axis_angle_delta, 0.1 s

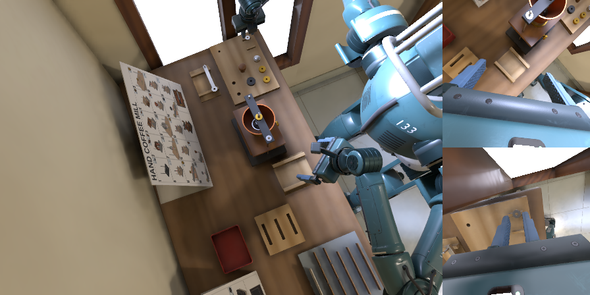R 274 -563 60, 0 -14 -99, -100 0 0, 24. L 317 17 238, 28 -41 -87, -82 -58 0, 110. Base. Camera 576 215 1241, -3 -31 -95, -93 37 -9

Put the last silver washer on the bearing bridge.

right position: 0.0 0.0 -1.1; rotation: -0.42 -0.82 -0.39 0.1
left position: 0.0 0.0 0.0
base: 0.0 0.0 0.0
